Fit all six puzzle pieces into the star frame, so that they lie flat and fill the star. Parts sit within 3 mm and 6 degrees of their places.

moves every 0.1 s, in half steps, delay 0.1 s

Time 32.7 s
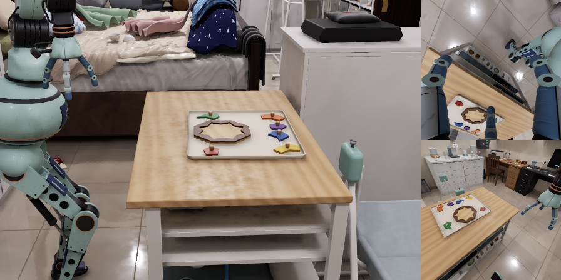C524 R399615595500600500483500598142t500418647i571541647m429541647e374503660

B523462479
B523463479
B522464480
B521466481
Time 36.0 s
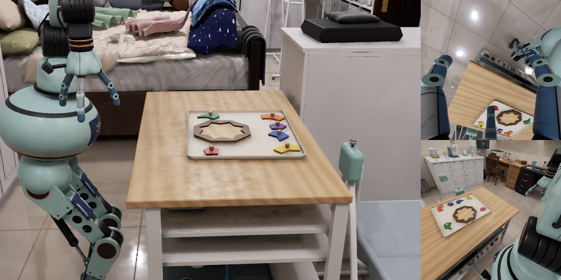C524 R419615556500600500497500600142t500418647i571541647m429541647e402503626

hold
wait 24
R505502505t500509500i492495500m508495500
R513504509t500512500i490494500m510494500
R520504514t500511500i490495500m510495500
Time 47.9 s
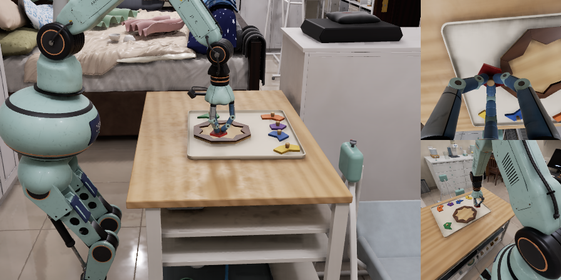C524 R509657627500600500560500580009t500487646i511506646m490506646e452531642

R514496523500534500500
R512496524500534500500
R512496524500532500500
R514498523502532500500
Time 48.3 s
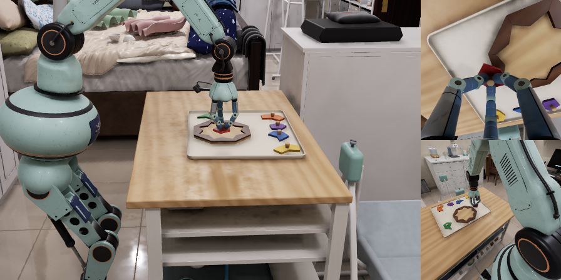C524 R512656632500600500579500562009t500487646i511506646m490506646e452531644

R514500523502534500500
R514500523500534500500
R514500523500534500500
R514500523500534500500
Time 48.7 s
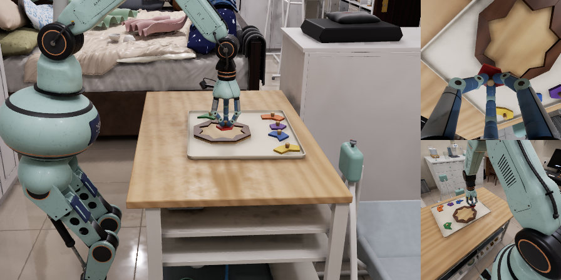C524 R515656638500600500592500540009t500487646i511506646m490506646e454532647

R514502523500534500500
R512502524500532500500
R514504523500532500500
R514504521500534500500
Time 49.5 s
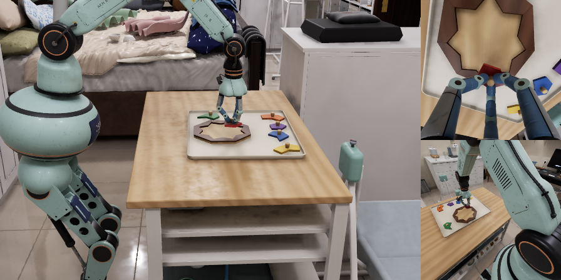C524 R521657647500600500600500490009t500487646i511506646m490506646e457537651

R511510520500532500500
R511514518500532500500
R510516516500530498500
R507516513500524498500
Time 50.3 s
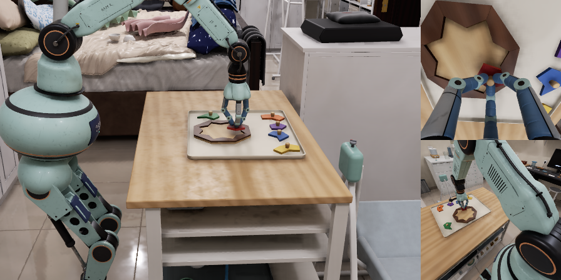C524 R525663653500600500590500457009t500486646i511506646m490505646e461542654

R500506500
hold
hold
hold
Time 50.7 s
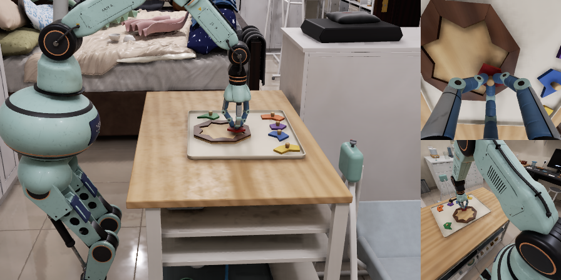C524 R525664653500600500590500457009t500486646i511506646m490505646e461543654

R500502500
R500504498
R500504498500498500500
R498504499
R498506499500498500500
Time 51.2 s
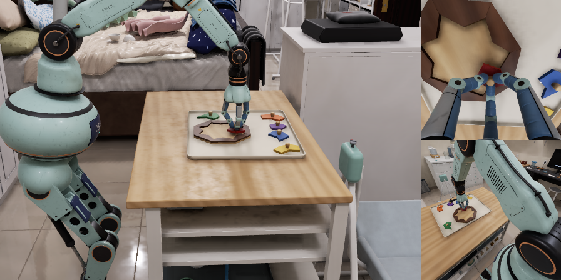C524 R525665653500600500591500458009t500486646i511506646m490505646e461543654

R500506498
hold
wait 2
R500500498
hold
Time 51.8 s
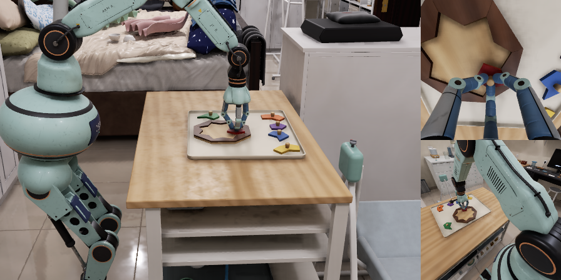C524 R525666653500600500591500458009t500486646i511506646m490505646e462543654

R500502500
R500504500500498500500
R502504500
R501504498
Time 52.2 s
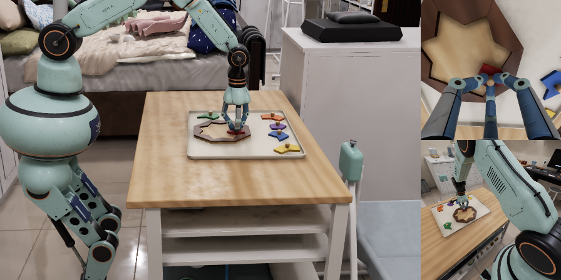C524 R525667652500600500591500459009t500486646i511506646m490505646e462544653

R501504498
R502504500
R502504500
hold
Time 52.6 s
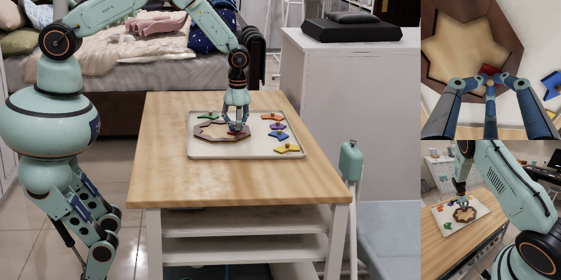C524 R525667652500600500591500459009t500486646i511506646m490505646e462545653

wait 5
Rt500507497i492494496m507495496
Rt500501500i499500500m501500500
Rt500498500i502501500m498501500
Rt500496500i504502500m496502500
Rt500493499i507504499m492504499
Rt500492500i508505500m493505500
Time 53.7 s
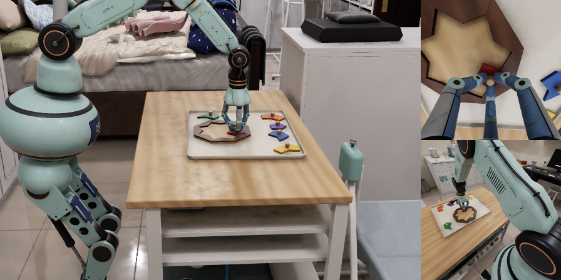C524 R525667652500600500591500459014t500483646i513507646m488506646e462545653

Rt500492500i507505500m495504500
R500500500i505504501
hold
Rt500505499i495497498m505497498
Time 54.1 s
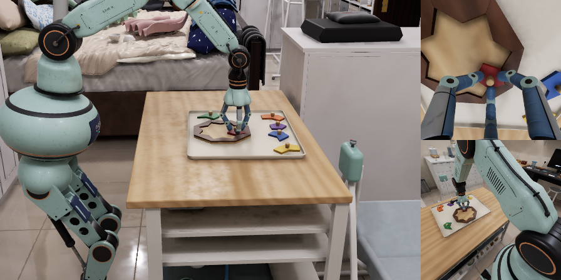C524 R525667652500600500591500459030t500475646i520512646m482511646e462545653

Rt500511497i488493495m511493495
Rt500514495i483490492m516491492
Rt500510496
R501494498t500496502i505503503m495503503
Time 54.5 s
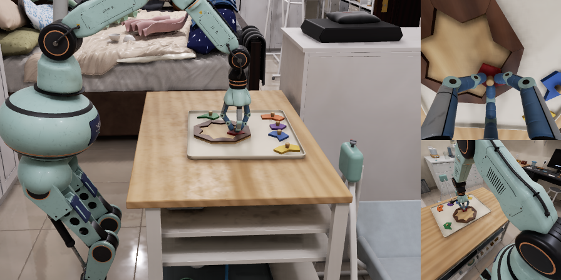C524 R525667652500600500591500459010t500484644i511506642m491505642e462545653

R505482495t500499501i502501502m498501502
R517470485500504500500m499500501
R534462473501512498500m499501500
R550466461501520496500t500496502i506503503m493504503
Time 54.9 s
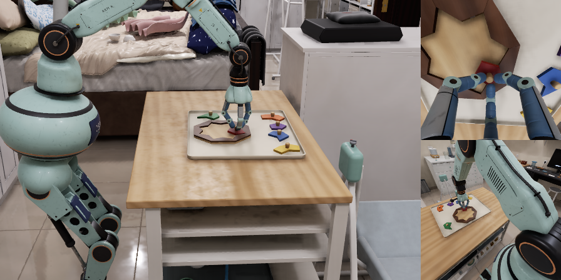C524 R528663650500600500590500457015t500482645i513507644m489506644e462543652

R557476455500528494500t500496502i506503502
R560488454500534492500t500496502i505503502
R562496451500534492500
R561500449500534492500t500502500m499501500
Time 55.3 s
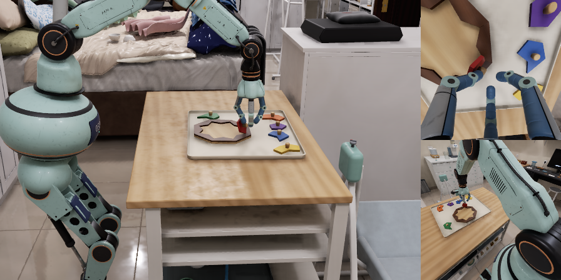C524 R540657640505600500579497439027t500476647i518510646m482510647e464549647

R559498450502534491500t500502499
R558502452502534491500
R558506452500534492500
R560512452500532492500
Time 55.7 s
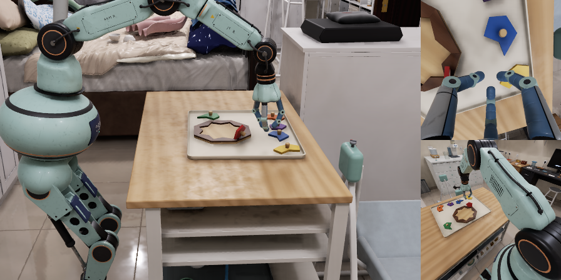C524 R552657630510600500561494421026t500479647i518510647m482511647e469561642

R560518452500530492500
R548524463500522494500
R529526476
R515520488
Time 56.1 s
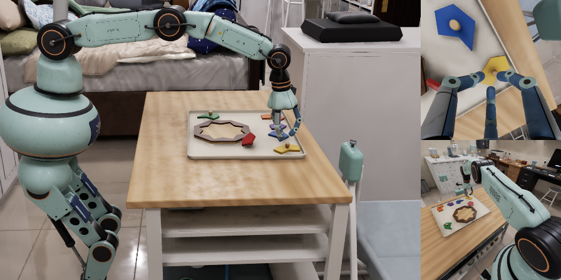C524 R564661621513599498544492411026t500479646i518510647m482511647e472581637

R507510496500500498500
hold
hold
R500502500
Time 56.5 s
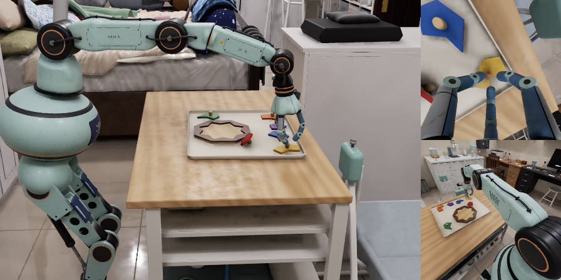C524 R565663620514599498544492411026t500479646i518510647m482511647e472584637

R502506501
R502510501
R500514502
R500514500
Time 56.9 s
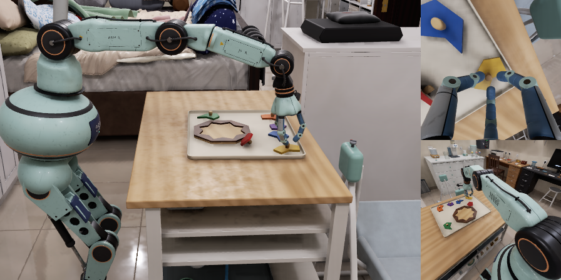C524 R565665620514599498544492411026t500479646i518510647m482511647e473586637

R500512500
R500512500
R500512500
R500512500
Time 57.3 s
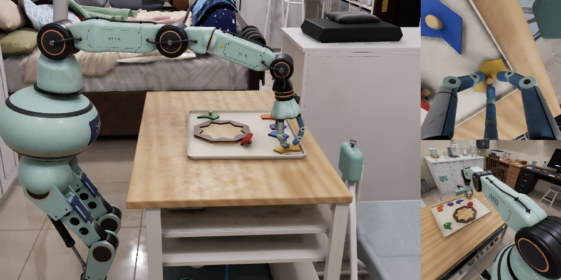C524 R565668620514599498544492411026t500479646i518510647m482511647e473588637

R500510500
hold
hold
hold
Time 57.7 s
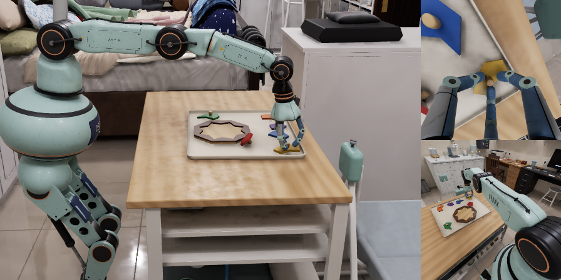C524 R565669620514599498544492411026t500479646i518510647m482511647e473589637

Rt500504501i496498500m504497500
hold
Ri495497500m504497500
Rt500498500i495497500m504497500
Ri495497500m504497500
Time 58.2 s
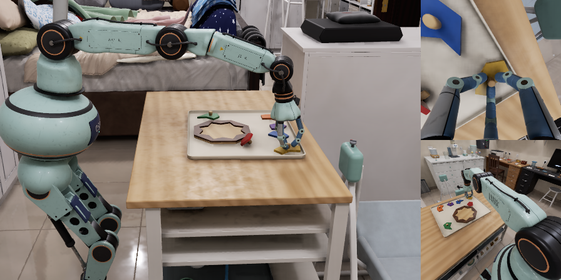C524 R565669620514599498544492411017t500483646i514508647m486508647e473589637

Ri495497500m501500500
Ri497498500m500501500
Rt500505498i494497496m506497497
Rt500509496i488493492m513494493
Rt500513494i483491488m517491490
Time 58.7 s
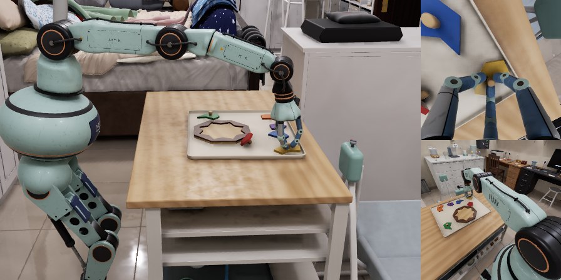C524 R565669620514599498544492411013t500483645i511505647m487506646e473589637

Rt500509496
Ri484493491
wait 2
R502496500
R500490500
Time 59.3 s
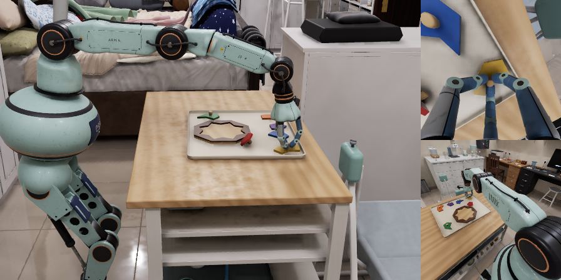C524 R565669620514599498544492411009t500486644i510504646m489505645e473589637

R500484500
R500480500
R500478500
R500474500
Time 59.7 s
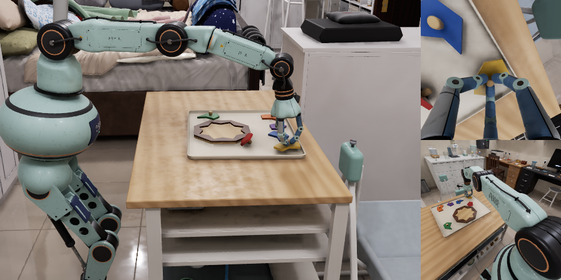C524 R565665620514599498544492411009t500486644i510504646m489505645e473585637

R498470500500498500500
R499470502500496500500
R497472505500494500500
R492482508500490500500
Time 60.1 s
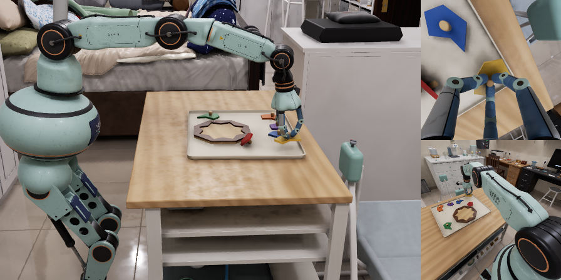C524 R565659621514599498547492412009t500486644i510504646m488505645e472579638

R490486509500488500500
R488490511500490502500
R489490513500488502500i484494491
R487490514500486500500
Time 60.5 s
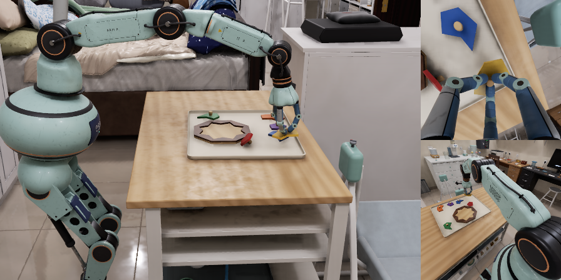C524 R563656623514599499554492416009t500486644i510504646m488505645e471572639

R485492514500486500500
R484492517500484500500
R482492519500482500500
R480492519500480500500
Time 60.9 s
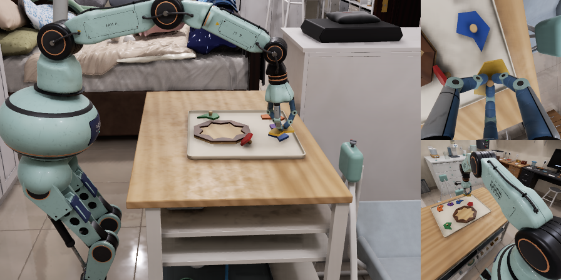C524 R559654627514599501564491424009t500486644i510504646m488505645e469563640

R480494519500476500500
R479494522500474502500
R477494524500470502500
R475496525500468500500
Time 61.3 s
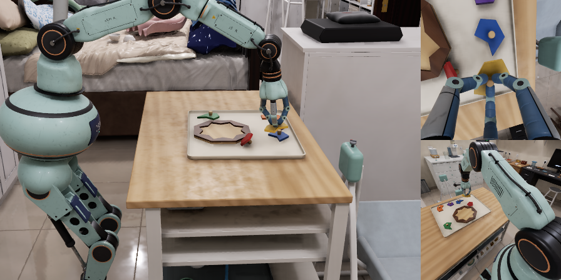C524 R554653631514599504578492438009t500486644i510504646m488505645e467557642

R477496524500468500500
R477496524500466502500
R477496524500466502500
R477498524500466500500
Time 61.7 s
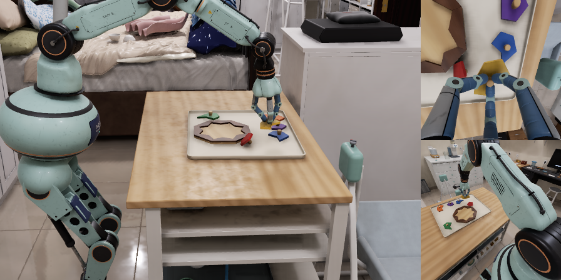C524 R549652637512599507591492459009t500486644i510504646m488505645e465551644

R477498524500466500500
R477498522500464502500
R479498522500464502500
R479500522500466500500
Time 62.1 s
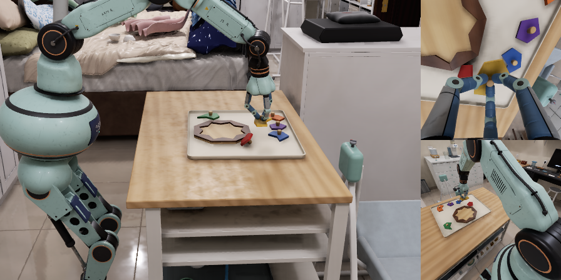C524 R544652642510599510598492485009t500486644i510504646m488505645e463547645

R477500522500466500500
R477498524502466500500
R477500524502466501500t500509496i484495491m516494492
R477502524500466502500
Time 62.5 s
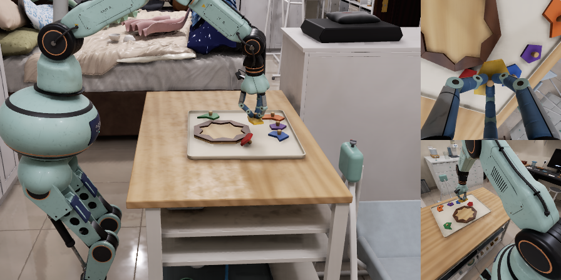C524 R539652647507599513599492510009t500486644i510504646m488505645e462544647

R480502526500466500500
R478502526500466500500
R477502524500466500500
R475502525500464502500
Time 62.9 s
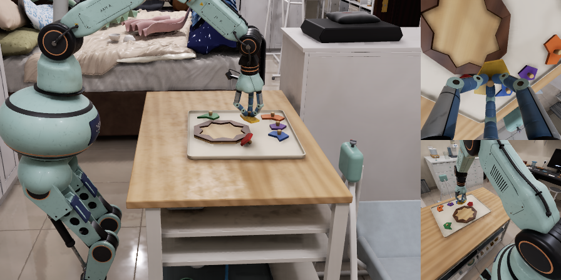C524 R535653653504599514593491535009t500486644i510505646m488506646e460542649

R476502527500464502500
R474504529500466500500
R472506530500466500500
R471508530500466500500
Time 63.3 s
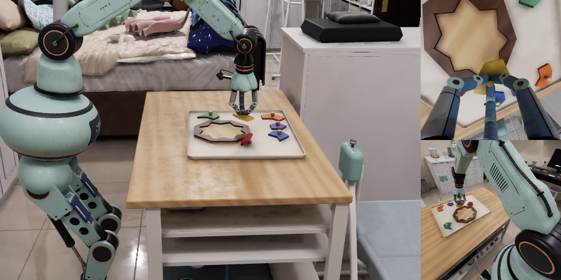C524 R529653659500599514581492559009t500486644i510505646m488506646e459540652

R471512530500466500500
R471514532500468500500
R474518529500474502500
R481522521500480502500
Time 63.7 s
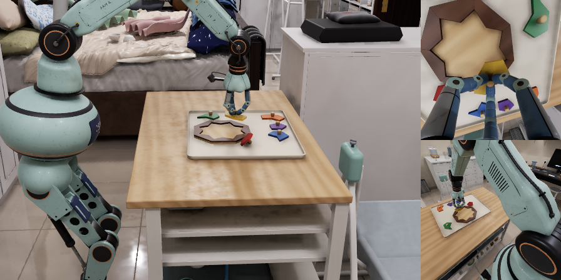C524 R523657666496599514565492576009t500486644i510505646m488506646e458538656

R488524511500488500500t500508496m517493490
R495524503500494500500
R498522500
R500520500
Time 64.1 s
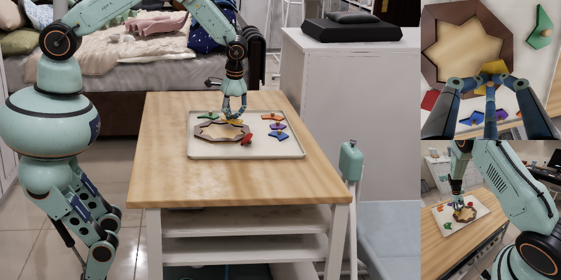C524 R521662667495599514560492580009t500486644i510505646m488506646e460541656

R500516500
R500512500
R500508500500500498500
hold
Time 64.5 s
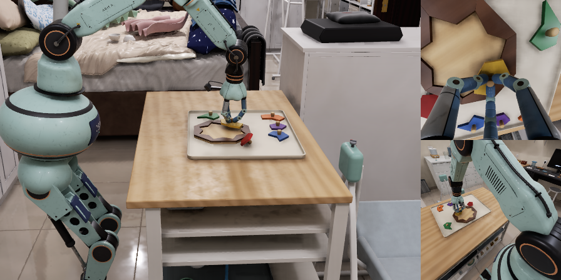C524 R521665667496599514560492579009t500486644i510505646m488506646e461542657

R500500500
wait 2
R500500500500498498500
R500502500
R500502500497498497500
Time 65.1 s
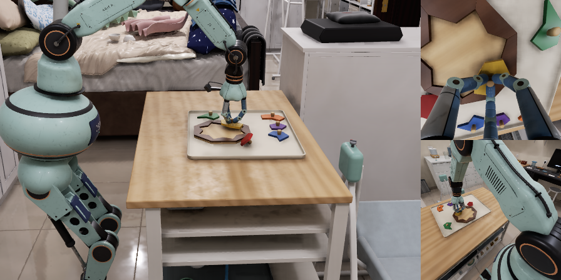C524 R521665667497599513559491580009t500486644i510505646m488506646e461542657

R500504498497498495500
hold
R498502500497498497500
hold
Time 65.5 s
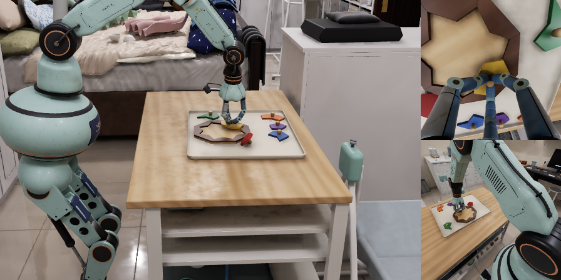C524 R521665667499599512558491581009t500486644i510505646m488506646e460541657

R500500500
hold
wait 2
R500502500
Rm518494490
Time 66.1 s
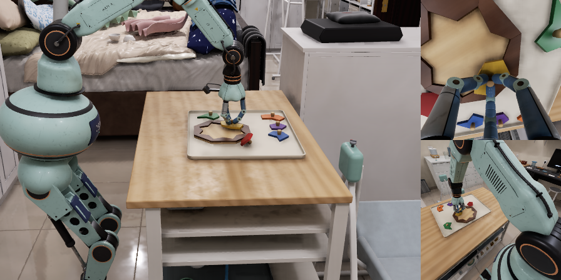C524 R521665667500599511558492581009t500486644i510505646m488506646e460541657

R500502500
R500504500
R502504500
R502504500
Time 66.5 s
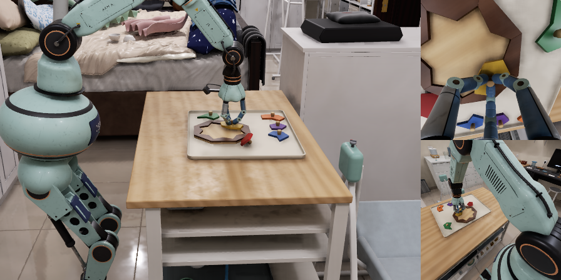C524 R521666667500599511558492581009t500486644i510505646m489506646e460542657

R502504500502500500500
R502504501
hold
hold
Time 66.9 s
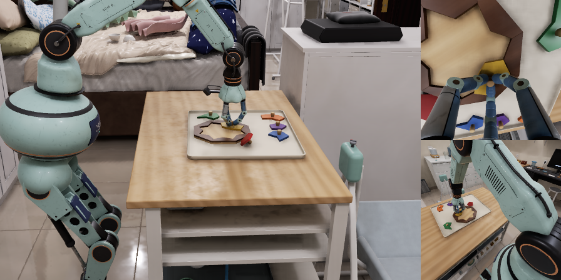C524 R521667667500599511558491581009t500486644i510505646m489506646e461542657

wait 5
R500502502
hold
R500502502500500498500
hold
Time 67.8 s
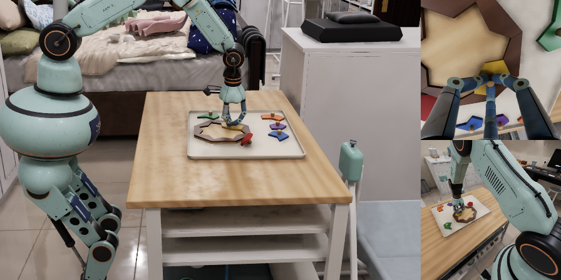C524 R522667667500599511558491581009t500486644i510505646m489506646e461542657

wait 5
Rt500504498i492497496m509497495
Rt500501500i499500500m501500500
Rt500498500i502501500m498501500
Rt500496500i503502500m497502500
Rt500496500i503502500m497502500
hold
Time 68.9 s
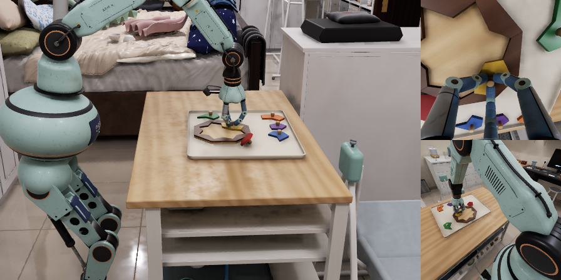C524 R522667667501599511558490581016t500483644i513507646m486508646e461542657

R500502500t500497500
hold
Rm499501500
Rt500498501m498501500
R500500500t500498501
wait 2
R500498500m501500500
hold
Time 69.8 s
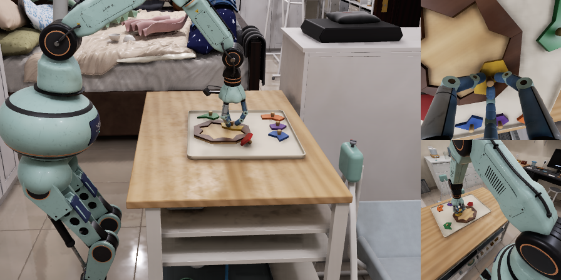C524 R522667667501599511558490581020t500481644i514508647m483509646e461542658

R500496500t500500501i502501500m499500500
R500496500i504502500m498501501
R500494500t500500501i504503500
R502492500i503502500
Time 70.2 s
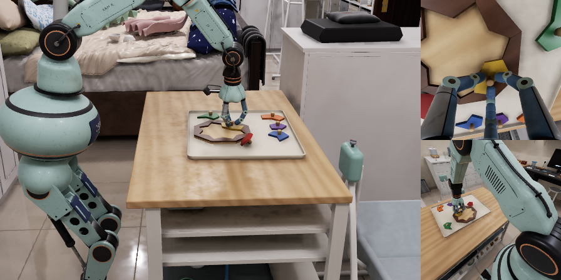C524 R521666667501599511558490581023t500480645i516509647m483510646e460542657

R500490500t500499501
R500488500
R500486500
R500486500
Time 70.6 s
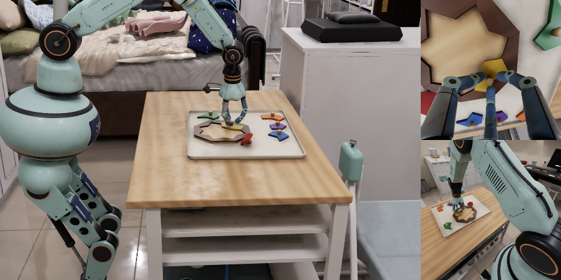C524 R522664667501599511558490581026t500479646i518510647m482510647e459540657

R500488500
R500488500
R500488500
R500492500m499501500
